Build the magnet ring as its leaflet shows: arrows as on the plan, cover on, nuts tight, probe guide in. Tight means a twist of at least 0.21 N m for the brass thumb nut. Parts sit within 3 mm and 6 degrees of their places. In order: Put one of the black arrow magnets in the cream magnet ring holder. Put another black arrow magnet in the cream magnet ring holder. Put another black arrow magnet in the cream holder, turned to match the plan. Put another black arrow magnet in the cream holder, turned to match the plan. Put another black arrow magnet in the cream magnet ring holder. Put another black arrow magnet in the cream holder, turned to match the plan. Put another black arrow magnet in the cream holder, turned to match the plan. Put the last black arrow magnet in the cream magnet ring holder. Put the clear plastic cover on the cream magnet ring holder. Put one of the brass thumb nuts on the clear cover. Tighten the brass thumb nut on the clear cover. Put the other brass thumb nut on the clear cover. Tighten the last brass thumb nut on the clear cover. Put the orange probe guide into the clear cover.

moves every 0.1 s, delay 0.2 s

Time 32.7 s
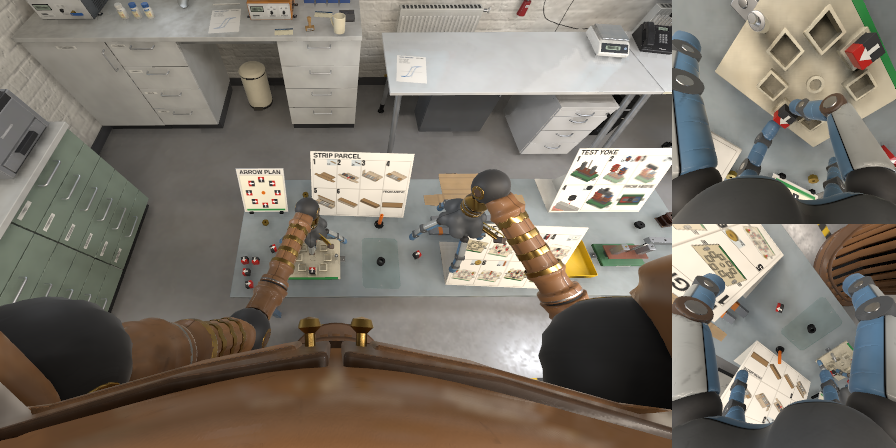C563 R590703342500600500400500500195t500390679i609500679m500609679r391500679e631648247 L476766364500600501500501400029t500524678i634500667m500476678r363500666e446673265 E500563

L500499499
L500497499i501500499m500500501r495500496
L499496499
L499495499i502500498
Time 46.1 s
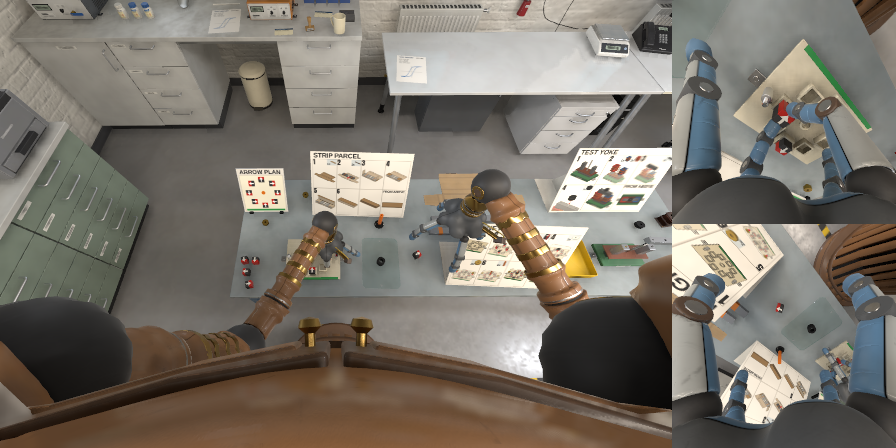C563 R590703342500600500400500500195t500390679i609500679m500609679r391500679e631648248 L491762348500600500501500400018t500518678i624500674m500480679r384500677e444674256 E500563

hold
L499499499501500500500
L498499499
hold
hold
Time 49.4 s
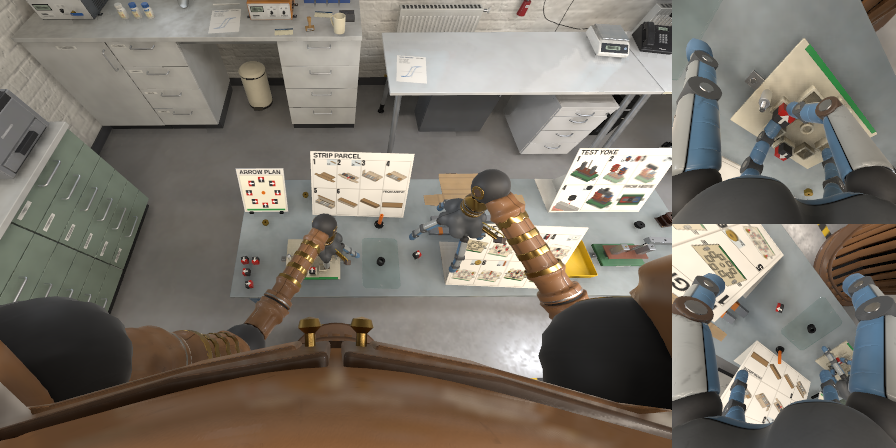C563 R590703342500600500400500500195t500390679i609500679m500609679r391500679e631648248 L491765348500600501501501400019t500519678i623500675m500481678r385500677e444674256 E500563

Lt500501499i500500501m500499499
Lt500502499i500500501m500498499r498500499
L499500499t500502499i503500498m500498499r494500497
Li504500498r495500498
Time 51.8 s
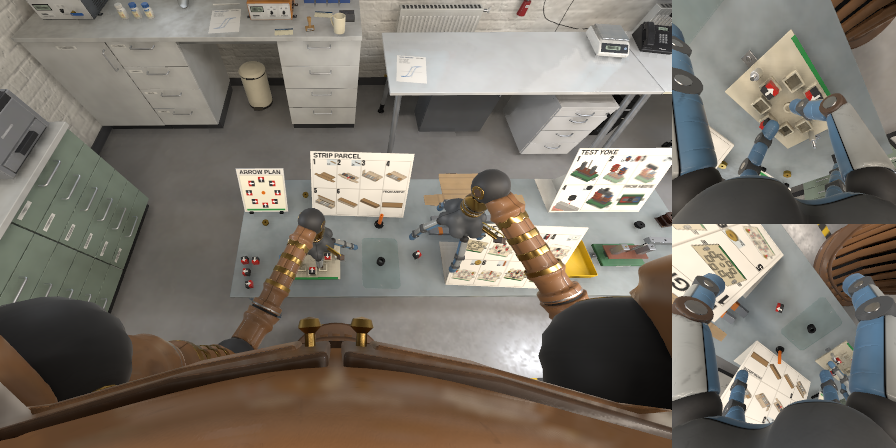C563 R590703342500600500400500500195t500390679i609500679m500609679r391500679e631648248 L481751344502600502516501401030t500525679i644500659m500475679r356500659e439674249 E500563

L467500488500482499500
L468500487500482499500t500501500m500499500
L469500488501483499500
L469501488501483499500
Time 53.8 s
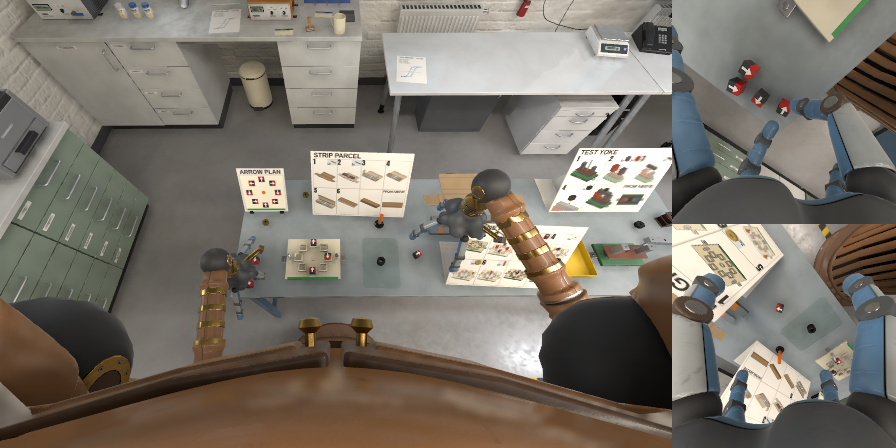C563 R590702342500600500400500500195t500390679i609500679m500609679r391500679e631648248 L414753322500599514600499501032t500525679i646500657m500474679r356500659e430668210 E500563

L494513497501489501500
L497512497501493500500
L499510498501496500500
L499507499500497500500
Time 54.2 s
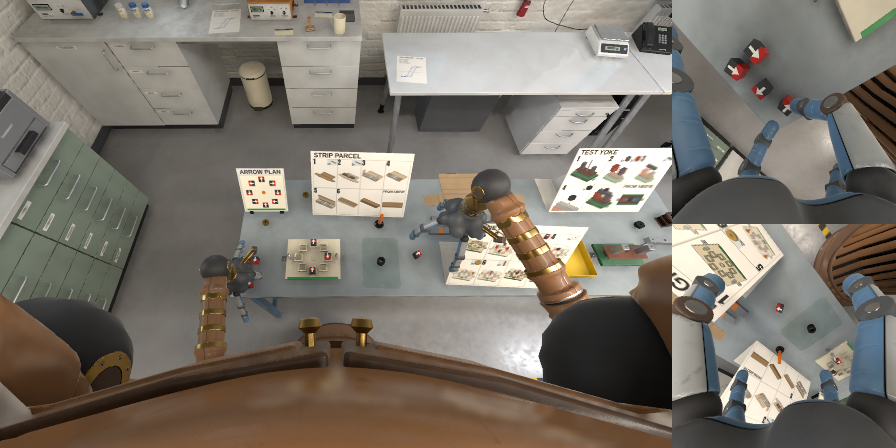C563 R590702342500600500400500500195t500390679i609500679m500609679r391500679e631648248 L412759321498599515598500517032t500525679i646500657m500474679r356500659e432668210 E500563

L499504499
L499502499
hold
hold
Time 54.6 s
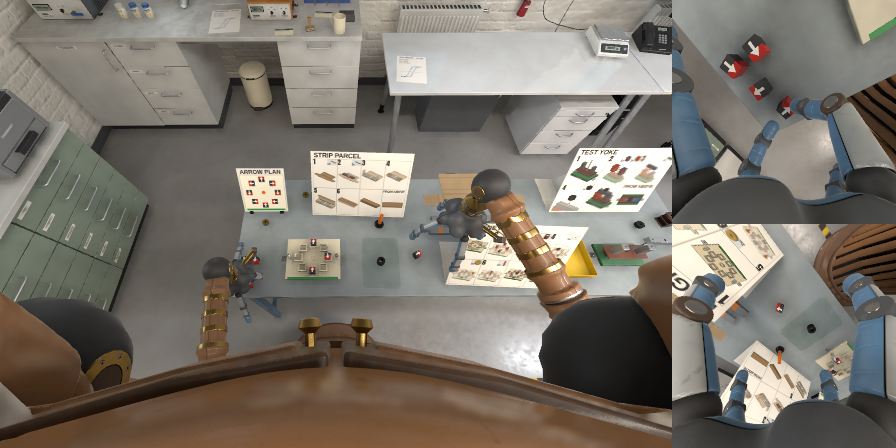C563 R590702342500600500400500500195t500390679i609500679m500609679r391500679e631648248 L411762321497599515598500520032t500525679i646500657m500474679r356500659e433668210 E500563

hold
L500501499
L500503499501501500500
L500504499
L500505498
L499505498
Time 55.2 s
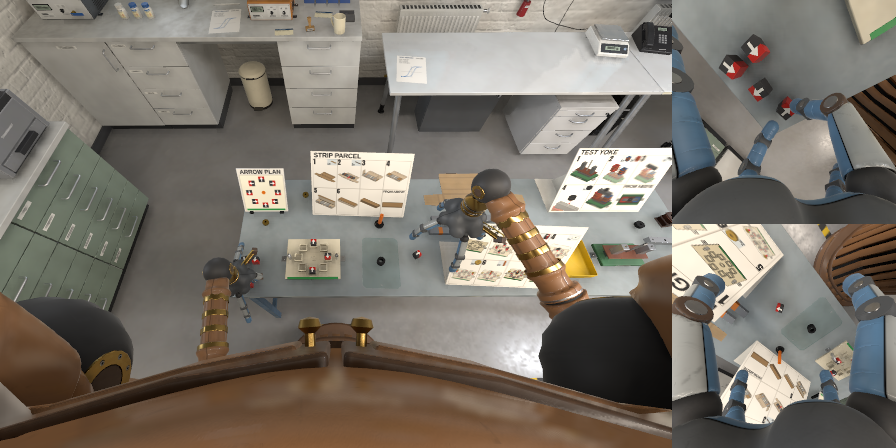C563 R590702342500600500400500500195t500390679i609500679m500609679r391500679e631648248 L412762321497599515598500519032t500525679i646500657m500474679r356500659e433668210 E500563

L499505498
L500505499
L500505499
L499505499
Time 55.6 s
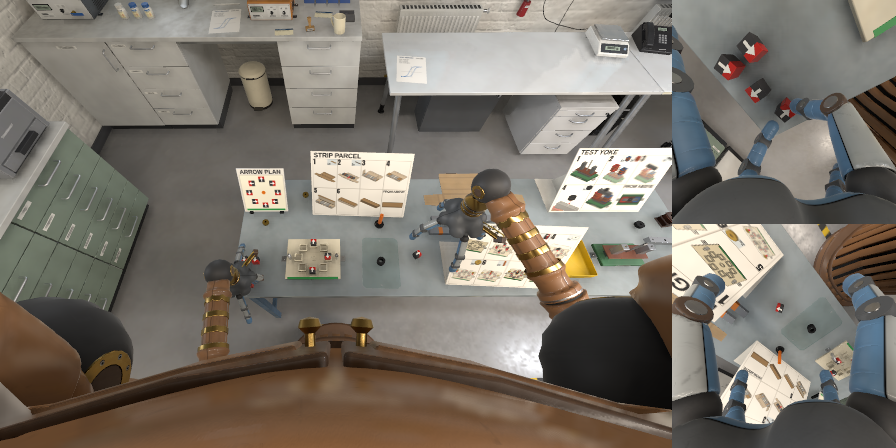C563 R590702342500600500400500500195t500390679i609500679m500609679r391500679e631648248 L412765320497599516598500519032t500525679i646500657m500474679r356500659e433668210 E500563

L499505499
L499505499
L499505499
L500505499
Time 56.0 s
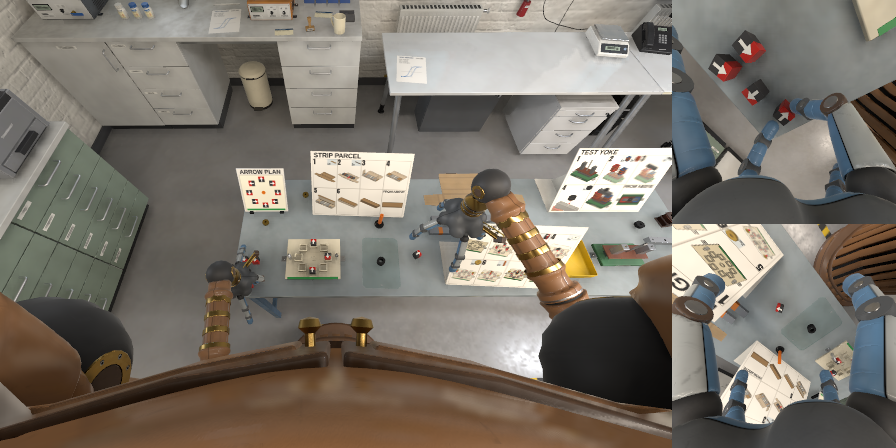C563 R590702342500600500400500500195t500390679i609500679m500609679r391500679e631648248 L412767320497599516598500519032t500525679i646500657m500474679r356500659e433668211 E500563

hold
hold
Lt500499500m500501500r498500498
Lt500495500m500506500
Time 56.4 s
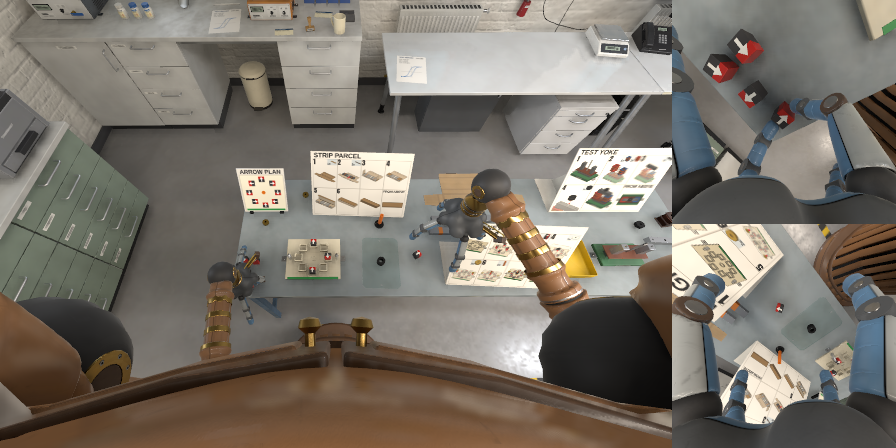C563 R590702342500600500400500500195t500390679i609500679m500609679r391500679e631648248 L412769320497599516598500519032t500525679i646500657m500474679r356500659e433668211 E500563

hold
Lt500495500m500506500
Lt500495500m500506499
Lt500493496i498500501m500511494r498500498
Lt500483489i493500506m500526483r501500501
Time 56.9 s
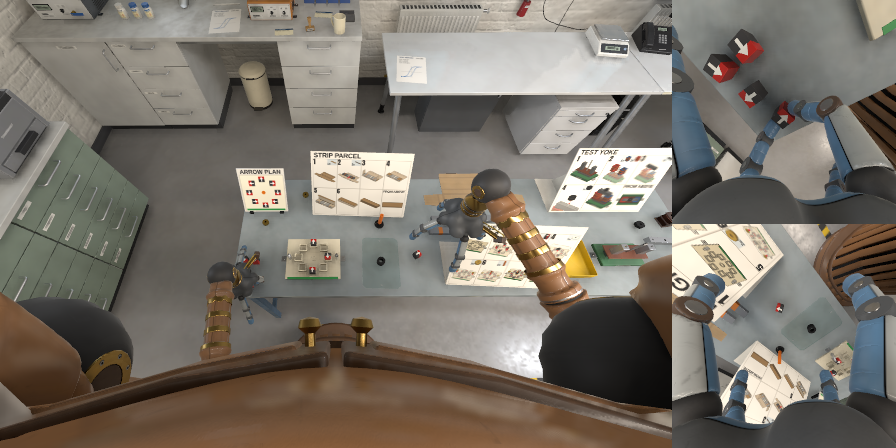C563 R590702342500600500400500500195t500390679i609500679m500609679r391500679e631648248 L412769320497599516598500519022t500521679i646500657m500479680r357500660e433668211 E500563

Lt500476484i492500506m500536474r505500504
Lt500478486i492500506m501532478r508500506
Lt500476484i492500506m501535475r509500507
Li492500505m501536474r508500506
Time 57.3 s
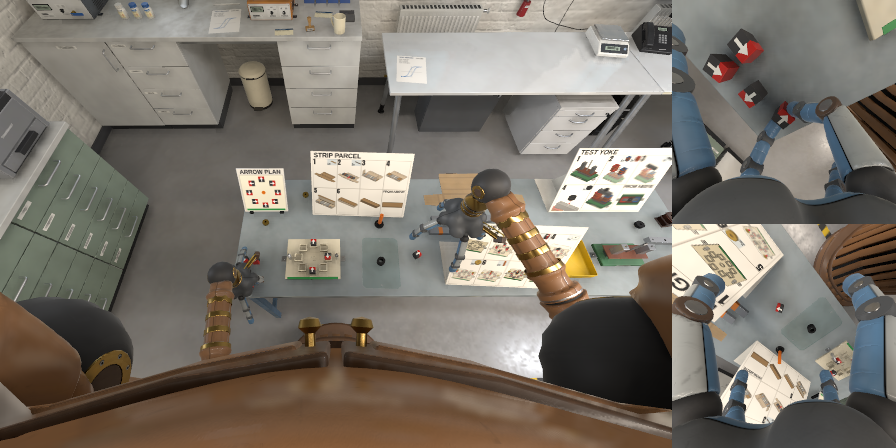C563 R590702342500600500400500500195t500390679i609500679m500609679r391500679e631648248 L412769320497599516598500519019t500519678i640500662m499481679r359500662e433668211 E500563

Lt500475483i492500505m501537473r508500505
L499499499i492500505m501537472r504500502
Li492500504m500538472r503500502
L499497499t500475483i493500504r506500503
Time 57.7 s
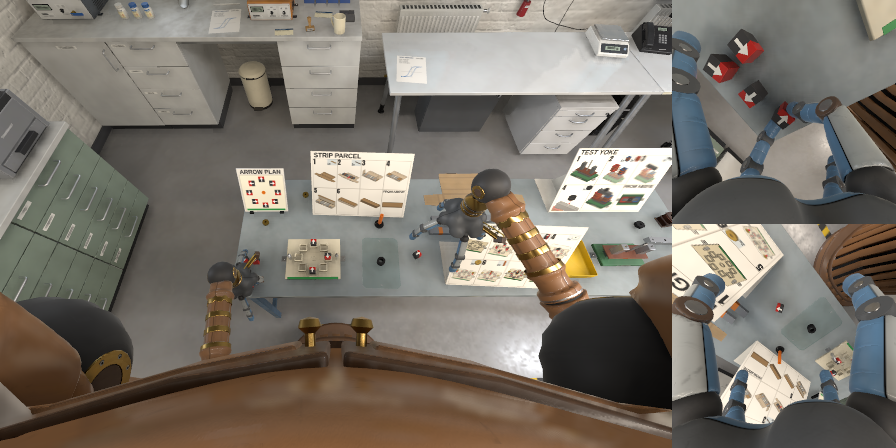C563 R590702342500600500400500500195t500390679i609500679m500609679r391500679e631648248 L412769320497599516598500519018t500519678i630500669m500481679r370500670e433668211 E500563

L499495499i493500504m500538471
L499493499
L499492499i495500503r504500502
L499490500t500474483i496500502m501539471r505500502
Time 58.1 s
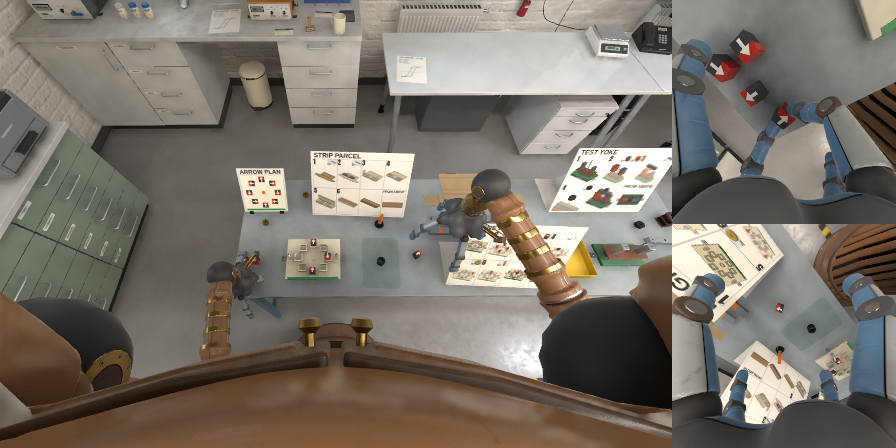C563 R590702342500600500400500500195t500390679i609500679m500609679r391500679e631648248 L412768320497599516598500519018t500519678i621500674m499481678r378500674e433668210 E500563

L499488500
L500486499500501501500
L500485499500503501500r502500501e495498496
L500484499500506500500
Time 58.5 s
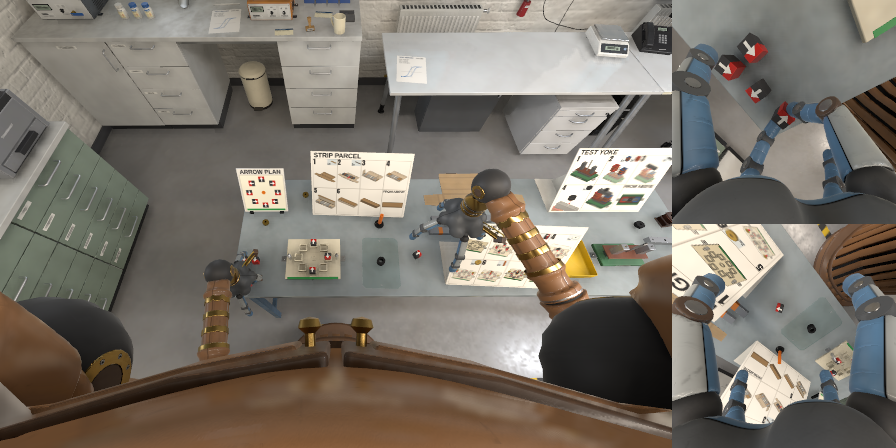C563 R590702342500600500400500500195t500390679i609500679m500609679r391500679e631648248 L412764320497599516598500519018t500519678i617500676m499481678r382500676e433668210 E500563

L500482500500509499500
L504482502500511500500
L508483505500514500500
L513486508500516500500
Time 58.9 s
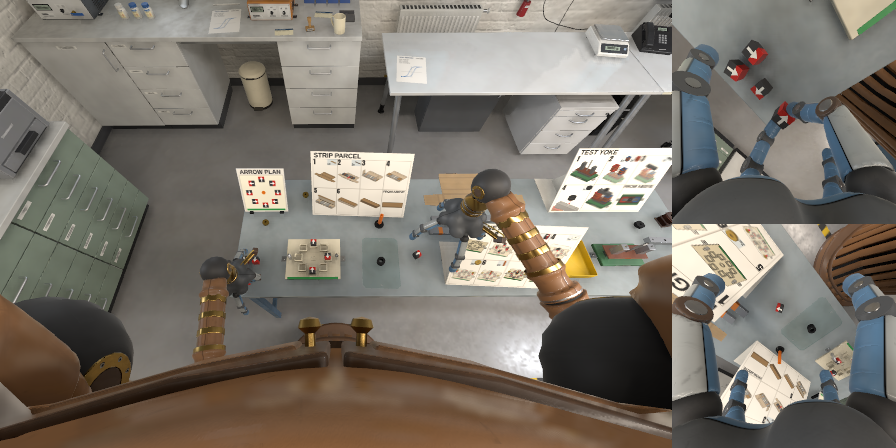C563 R590703342500600500400500500195t500390679i609500679m500609679r391500679e631648248 L412755321498599516600500508018t500519678i616500677m500481678r384500677e430667208 E500563

L517491511500517500500
L518496511499518500500
L518499511499518499500
L517499511500518499500
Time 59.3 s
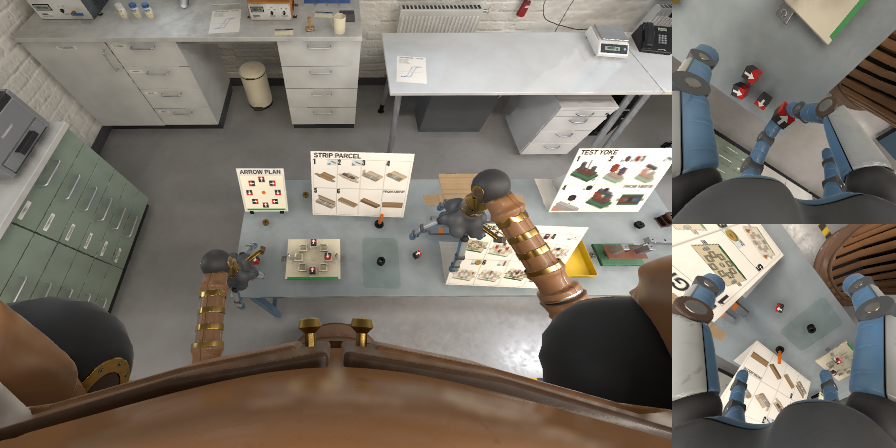C563 R590703342500600500400500500195t500390679i609500679m500609679r391500679e631648248 L418750324501599516599501486018t500519678i616500677m500481678r384500677e428668210 E500563

L518499511500518500500
L519500510500518500500
L519500511500518499500
L518499512500518499500e496504516
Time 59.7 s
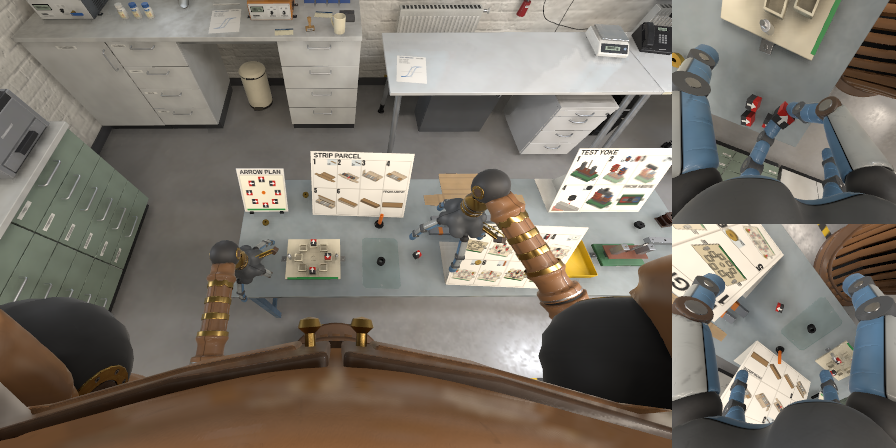C563 R590703342500600500400500500195t500390679i609500679m500609679r391500679e631648248 L428750330506599514590501456018t500519678i616500677m500481678r384500677e426670217 E500563

L519500511500518500500
L519500511500518500500
L518499511500517500500
L519499511500517499500
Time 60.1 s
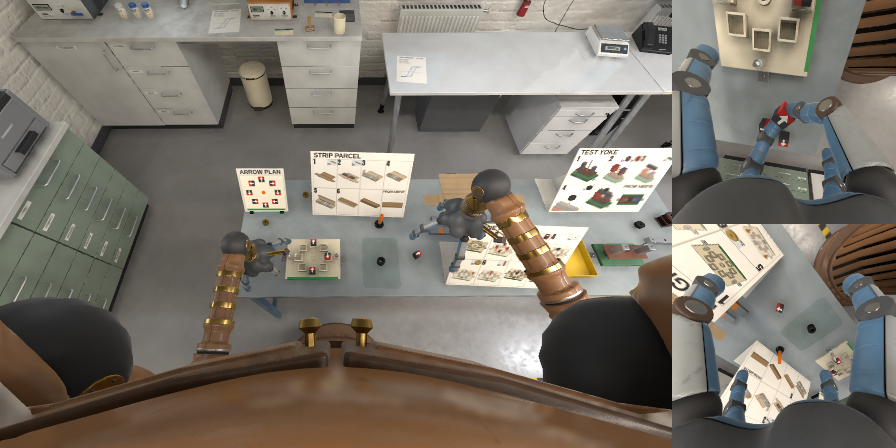C563 R590702342500600500400500500195t500390679i609500679m500609679r391500679e631648248 L436751334510599512576500435018t500519678i616500677m500481678r384500677e425671222 E500563

L519499511500518499500
L519499512500518500500
L518499511500518500500
L518499511500518500500
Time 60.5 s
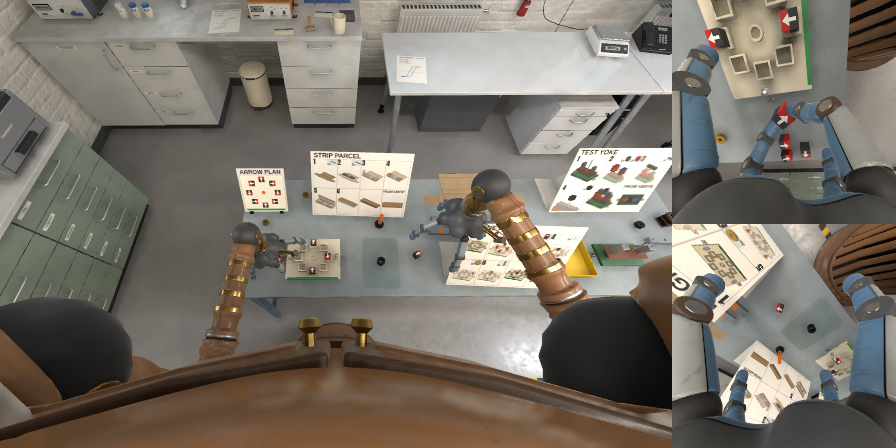C563 R590702342500600500400500500195t500390679i609500679m500609679r391500679e631648248 L445750340513599508555500416018t500519678i616500677m500481678r384500677e427672230 E500563

L518500511500518500500
L517503510500517500500
L514506509500516499500
L510510506500515499500
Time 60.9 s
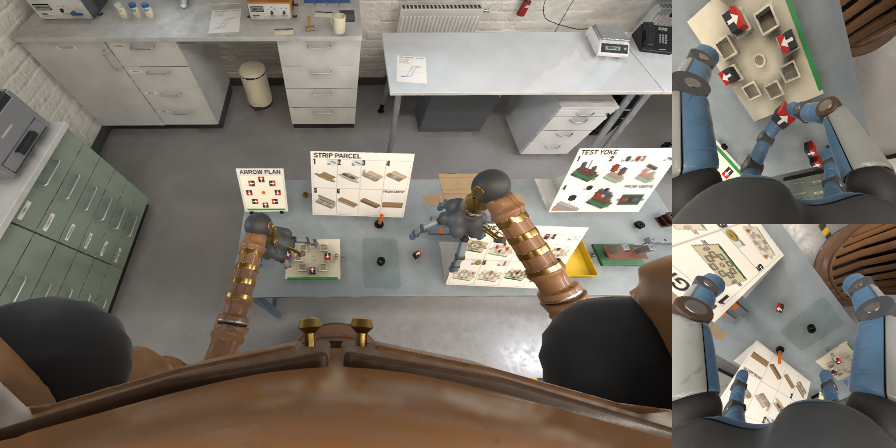C563 R590702342500600500400500500195t500390679i609500679m500609679r391500679e631648248 L454751345515599504526500403018t500519678i616500677m500481678r384500677e431674240 E500563

L507512504500513500500
L504512502501509500500
L501512500501506500500
L500511499500504500500
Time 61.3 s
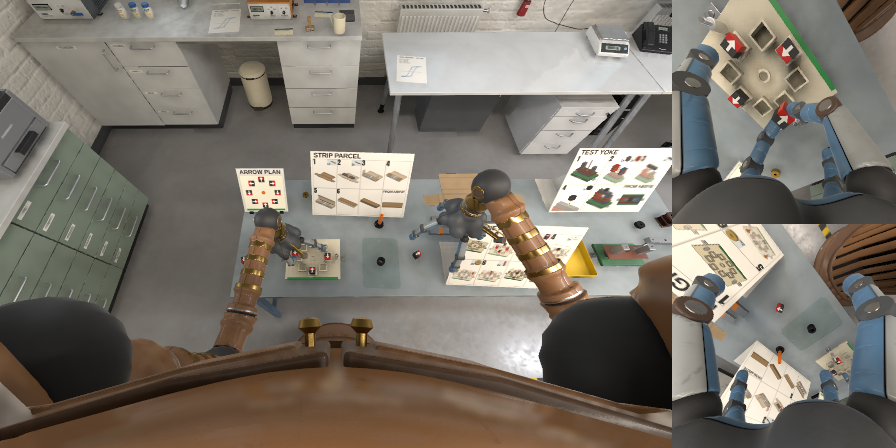C563 R590702342500600500400500500195t500390679i609500679m500609679r391500679e631648248 L459755348515599500506499400018t500519678i616500677m500481678r384500677e433674245 E500563

L499509500
L499507500
L499505499
L499503499
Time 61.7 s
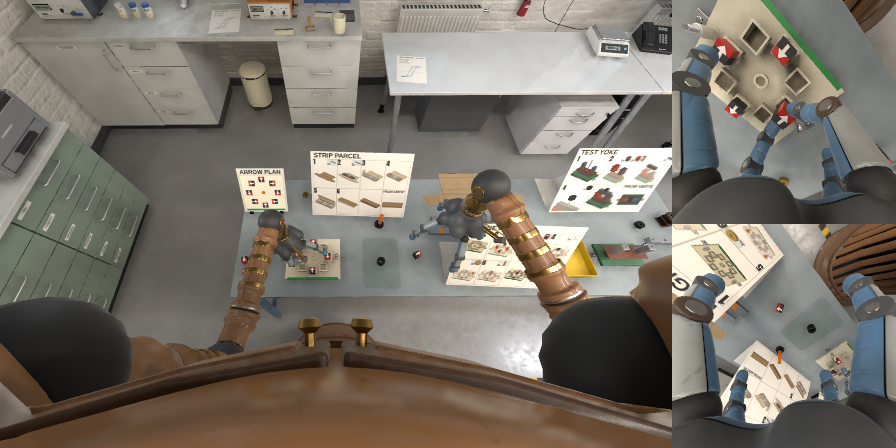C563 R590702342500600500400500500195t500390679i609500679m500609679r391500679e631648248 L459761348515599499499499400018t500519678i616500677m500481678r384500677e434674247 E500563

L499501499
L500500499
hold
hold
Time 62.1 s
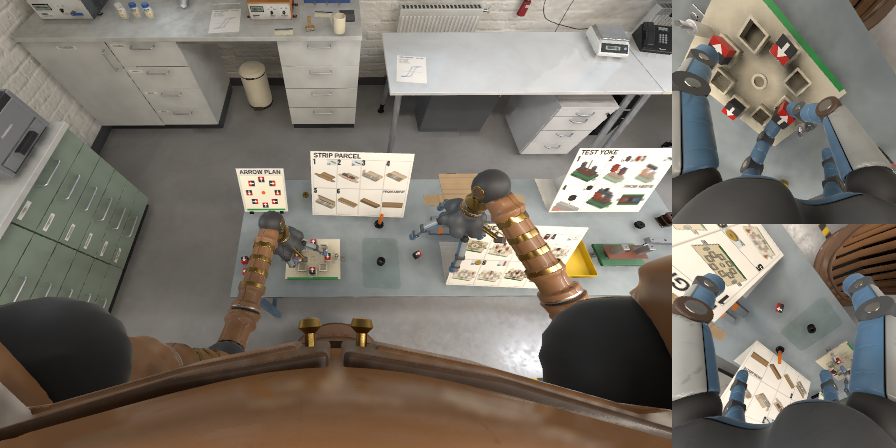C563 R590702342500600500400500500195t500390679i609500679m500609679r391500679e631648248 L459762348515599499500500400018t500519678i616500677m500481678r384500677e434674247 E500563

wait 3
L499500499
L499501499
L499502499
L499503499
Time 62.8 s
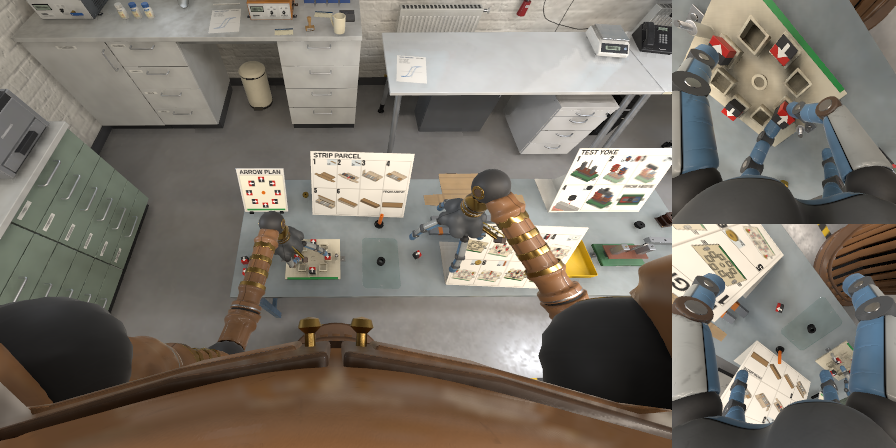C563 R590702342500600500400500500195t500390679i609500679m500609679r391500679e631648248 L459763348515599499500500400018t500519678i616500677m500481678r384500677e434674247 E500563

L499503499
L499503499
L499503498
L499503498
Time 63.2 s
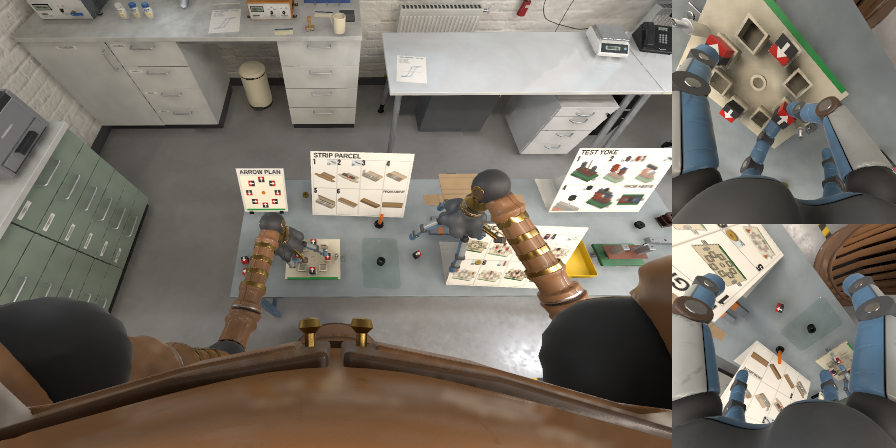C563 R590702342500600500400500500195t500390679i609500679m500609679r391500679e631648248 L459764348515599500500500400018t500519678i616500677m500481678r384500677e435674247 E500563

L499503499
hold
hold
L499499499t500476484m501537473
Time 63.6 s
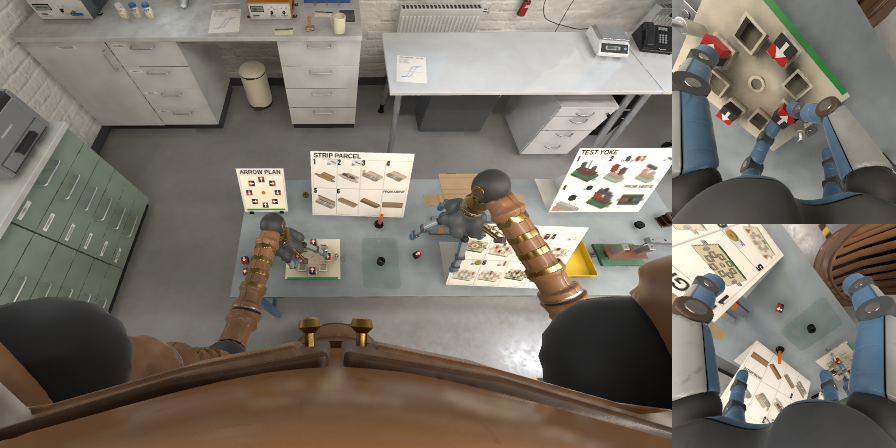C563 R590702342500600500400500500195t500390679i609500679m500609679r391500679e631648248 L459766348515599499500499400018t500519678i616500677m500481678r384500677e435674247 E500563

Lt500488493m500519489
Lt500501500m500501500
Lm500499500
Lt500501500m500499500
Lt500501499m500499499
Lt500502499m500498499
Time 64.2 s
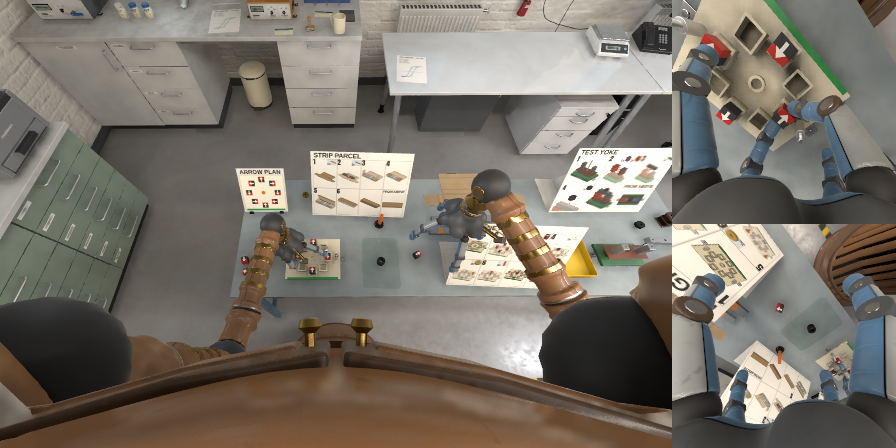C563 R590702342500600500400500500195t500390679i609500679m500609679r391500679e631648248 L459766348515599500500500400023t500521679i616500677m499479680r384500677e435674247 E500563

hold
hold
L499500499t500501501i513500493m500498500r486500493
Li517500491r483500491
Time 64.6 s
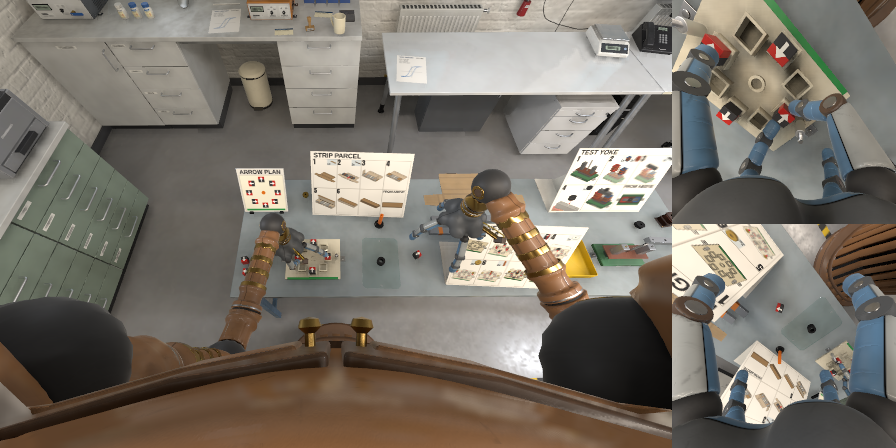C563 R590702342500600500400500500195t500390679i609500679m500609679r391500679e631648248 L459766348515599500500500400026t500523678i616500677m499477678r384500677e435674247 E500563

Lt500501501i517500490r483500490
Li515500490r485500490
Li513500490r487500490
L499499499r490500492
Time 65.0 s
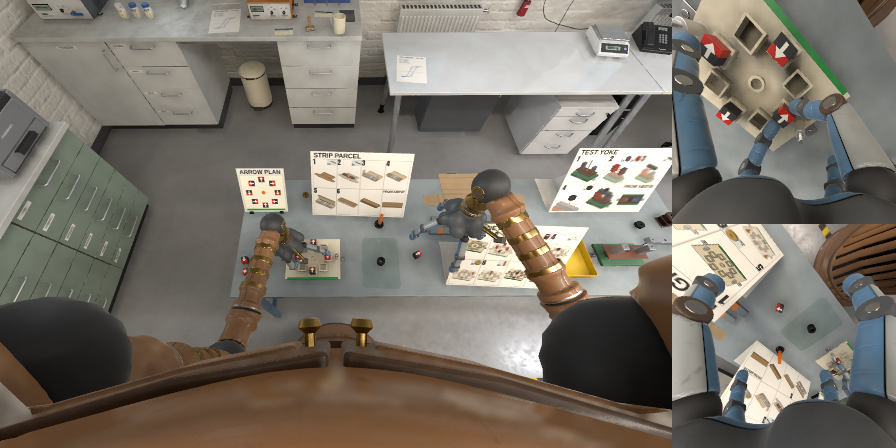C563 R590702342500600500400500500195t500390679i609500679m500609679r391500679e631648248 L459766348515599500500500400029t500524679i636500666m499475679r364500666e435674248 E500563

L499498499i505500495
L499496499i503500498
L499493499r499500499
L499491498
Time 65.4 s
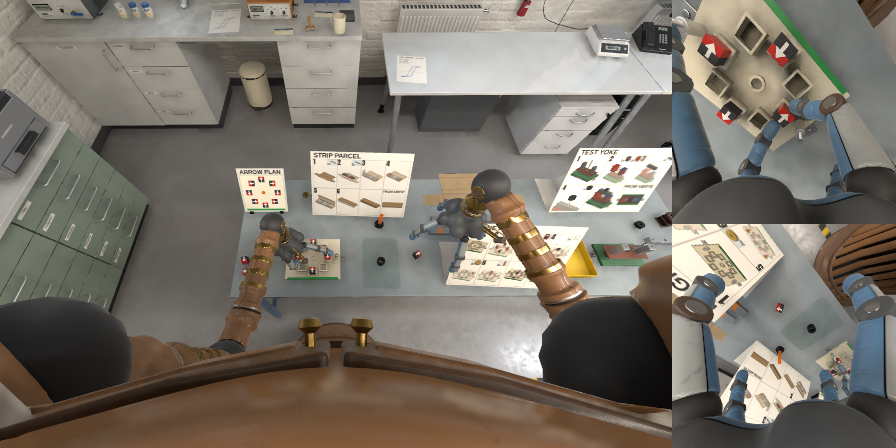C563 R590702342500600500400500500195t500390679i609500679m500609679r391500679e631648248 L459765348515599500500500400029t500524679i644500658m499475679r355500658e435674247 E500563

L499489498
L499486499500499500500
L499483499500497500500r498500498
L497481498500494501500
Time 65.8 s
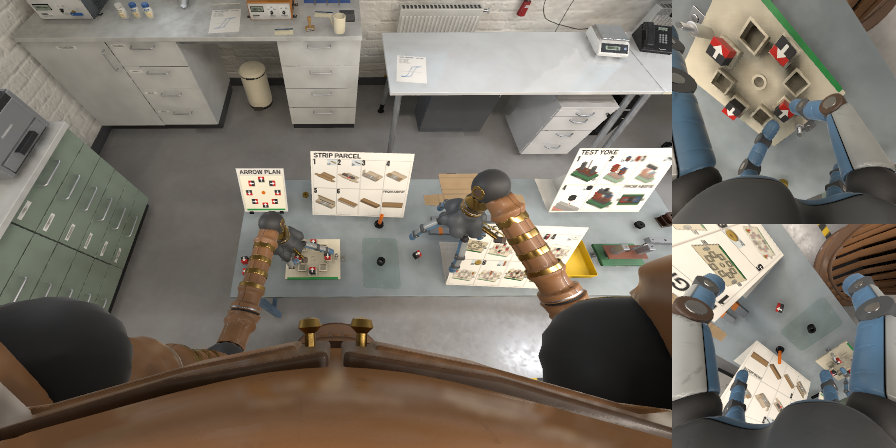C563 R590702342500600500400500500195t500390679i609500679m500609679r391500679e631648248 L459761348515599500500500400029t500524679i646500658m499475679r355500659e434674246 E500563

L494480497500492501500
L489481495500489501500
L483484493500486501500
L478490492499484501500
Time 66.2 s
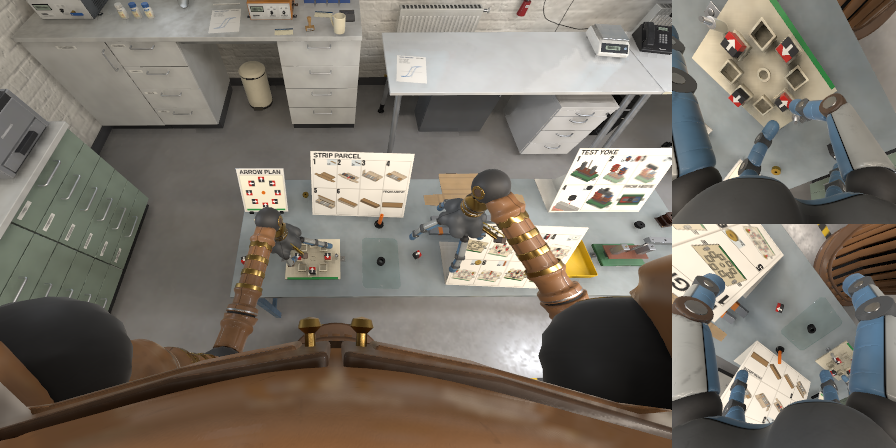C563 R590703342500600500400500500195t500390679i609500679m500609679r391500679e631648248 L457752347513599502513500401029t500524679i646500658m499475679r356500659e432674243 E500563

L474495491499483501500
L474498491500482501500e492498489
L473500491499482502500
L473500491499483502500
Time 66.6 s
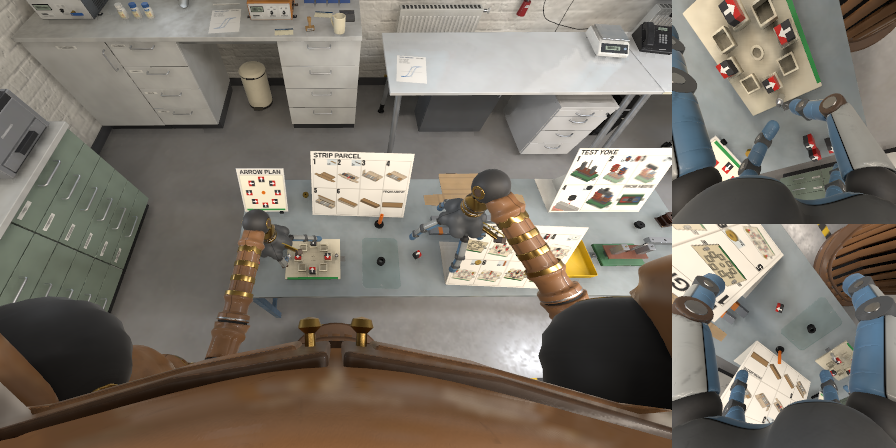C563 R590702342500600500400500500195t500390679i609500679m500609679r391500679e631648248 L448749344511599504535500406029t500524679i646500658m499475679r356500659e430674239 E500563

L473500490499483502500
L473500490499482502500
L474499491499482501500t500501500
L474500491499483501500
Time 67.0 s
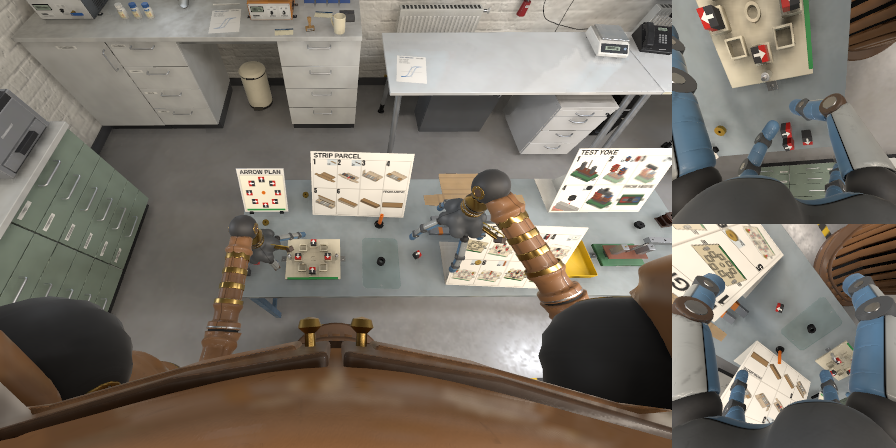C563 R590703342500600500400500500195t500390679i609500679m500609679r391500679e631648248 L436749341507600505560500420029t500524679i646500658m499475679r356500659e428673233 E500563

L473501490499483502500
L473500490499482502500
L474500490499483501500
L474500491499483501500
